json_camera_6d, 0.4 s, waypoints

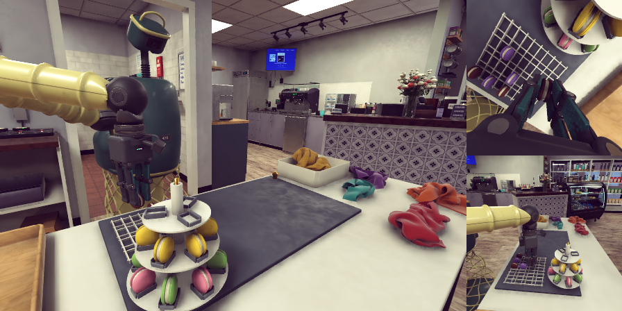R -238 95 550, -2 97 25, -51 20 -84, 21. Camera 1180, 2 -97 -24
{"arm": {"position": [-0.238, 0.095, 0.550], "rotation": [0.861, 0.142, -0.489, -0.509, 0.203, -0.837], "gripper": 0.021}}

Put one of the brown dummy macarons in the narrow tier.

{"arm": {"position": [-0.198, 0.043, 0.452], "rotation": [0.995, 0.048, -0.089, -0.098, 0.237, -0.967], "gripper": 0.000}}
